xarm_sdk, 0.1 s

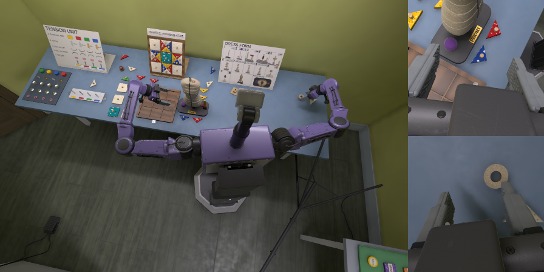R 468 -597 87, 26 26 -93, 66 -75 -2, 62. L 442 349 248, 7 -70 -71, -100 -9 0, 89. Base. Camera -251 170 1331, 36 -2 -93, -8 -100 -1
right.set_servo_cartesian([468.0, -596.6, 87.2, -178.5, -21.4, 41.1])
right.set_gripper_position(563)
left.set_servo_cartesian([441.6, 349.3, 248.3, -179.8, -44.9, -84.9])
left.set_gripper_position(801)
base.move(0.0, 0.0, 0.0)

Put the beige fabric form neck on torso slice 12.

right.set_servo_cartesian([469.6, -627.5, 78.5, -179.8, -20.3, 39.9])
left.set_servo_cartesian([441.7, 349.6, 248.1, -179.9, -44.9, -84.9])
base.move(0.2, 0.0, 0.0)
